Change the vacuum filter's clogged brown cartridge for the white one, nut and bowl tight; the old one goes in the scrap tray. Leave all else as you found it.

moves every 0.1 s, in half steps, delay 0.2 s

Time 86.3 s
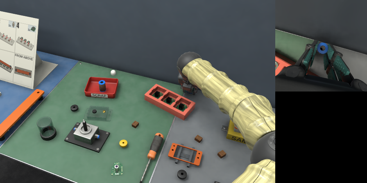C543 R552687457518586547593500464026e565607316

R496410501e501466492
R496404501e501468492
R495408497e501468492
R484418490500498500500e502466488
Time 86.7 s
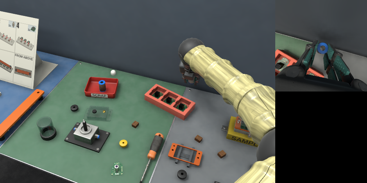C543 R551669457518587547593500464026e565600314

R467432481500496500500e504466485
R443446468500494500500e509470478
R421458455498490500500e513478476
R403472443498486500500
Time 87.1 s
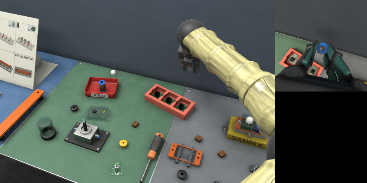C543 R544654453517586548594500466026e567593310

R392484437498486500500
R387494434498486500500e509486480
R385498432498484500500e508492485
R387500432498484500500e504490489
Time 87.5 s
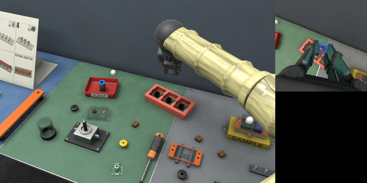C543 R522650439512586549597500476026e569588305

R387500434498484502500e499484494
R383500432498484502500e494486501
R385502434498484500500e491488507
R385500434498484500500e488486512
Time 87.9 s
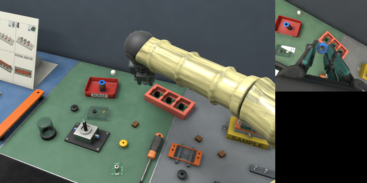C543 R498650424506586550599500488026e569585304

R385500434498484502500e482486517
R385502432500484500500e479484519
R387504434500484500500e473482524
R396510440498486502500e472486528
